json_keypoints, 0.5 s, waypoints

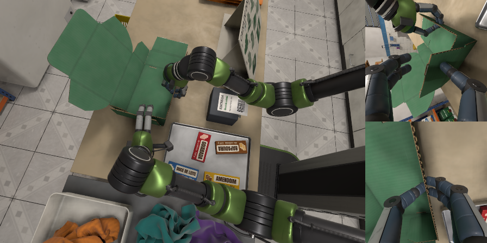R 676 -155 56, 5 -1 -100, -99 12 -5, 0, tips 0 -6 144, 12 6 146, -12 9 145. L 719 9 161, 19 -90 -40, -8 39 -92, 53, tips 0 35 145, 12 -35 146, -12 -35 147. Base. Camera 590 201 727, 3 -34 -94, -97 -24 5
{"right": {"points": [669.7, -153.5, 175.7, 685.7, -155.7, 56.3, 665.9, -153.3, 55.3], "thumb": [0.0, -6.2, 144.3], "index": [11.5, 6.4, 145.8], "middle": [-11.5, 8.7, 145.1]}, "left": {"points": [696.1, 116.5, 208.8, 716.3, 23.4, 127.4, 722.1, -5.2, 193.8], "thumb": [0.0, 34.7, 144.9], "index": [11.5, -35.0, 146.5], "middle": [-11.5, -34.9, 147.1]}, "base": [0.0, 0.0, 0.000]}

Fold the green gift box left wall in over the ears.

{"right": {"points": [670.0, -153.9, 169.7, 685.4, -155.9, 50.2, 665.5, -153.5, 49.3], "thumb": [0.0, 13.4, 133.7], "index": [11.5, -11.6, 136.8], "middle": [-11.5, -11.3, 134.6]}, "left": {"points": [696.3, 78.3, 208.5, 718.2, -18.9, 132.8, 723.3, -43.6, 199.2], "thumb": [0.0, 34.2, 145.5], "index": [11.5, -34.1, 146.7], "middle": [-11.5, -33.8, 147.0]}, "base": [0.2, 0.0, 0.000]}
